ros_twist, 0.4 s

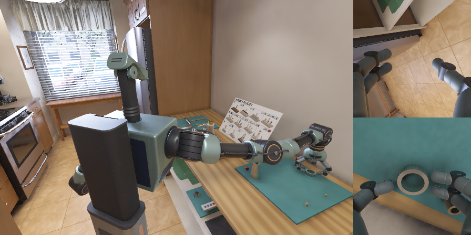R 490 -734 882, 6 -7 -100, 20 98 -6, 50, tips 0 -34 131, 12 33 132, -12 33 132. L 458 326 714, 69 13 -72, -71 -8 -70, 60, tips 0 39 145, 12 -38 147, -12 -38 146. Base. Camera -434 -426 1498, 84 40 -37, 42 -91 -5

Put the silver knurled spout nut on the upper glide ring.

right_twist: {linear: {x: -0.002, y: -0.001, z: -0.015}, angular: {x: 0.00, y: 0.00, z: 0.00}}
right_gripper: {position: 0.050}
right_thumb: {thumb_x: 0.000, thumb_y: 0.000, thumb_z: 0.000}
right_index: {index_x: 0.000, index_y: 0.000, index_z: 0.000}
right_middle: {middle_x: 0.000, middle_y: 0.000, middle_z: 0.000}
left_twist: {linear: {x: 0.000, y: 0.000, z: 0.000}, angular: {x: 0.00, y: 0.00, z: 0.00}}
left_gripper: {position: 0.060}
left_thumb: {thumb_x: 0.000, thumb_y: 0.000, thumb_z: 0.000}
left_index: {index_x: 0.000, index_y: 0.000, index_z: 0.000}
left_middle: {middle_x: 0.000, middle_y: 0.000, middle_z: 0.000}
cmd_vel: {linear: {x: 0.000, y: 0.000}, angular: {z: 0.000}}
